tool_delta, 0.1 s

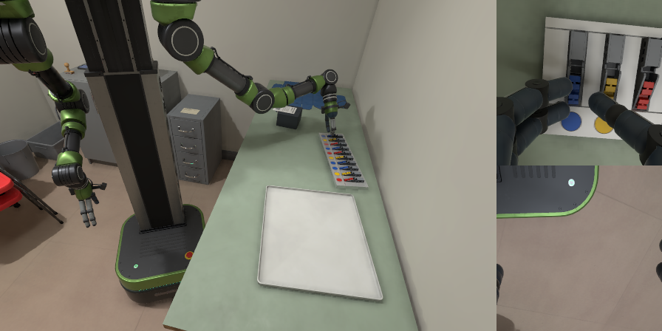R -616 824 712, 7 99 -14, 33 -15 -93, 126, tips 0 -75 146, 12 74 147, -12 74 147. L 421 603 1058, 26 97 -1, -4 1 -100, 14, tips 0 17 145, 12 -14 146, -12 -15 146. Base. Camera 1476, 2 62 79, 100 -3 0

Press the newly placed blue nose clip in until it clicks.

Rt500500500i500500500m500500500 L501499500500501500495t500496500i500504500m500504500 B500500500
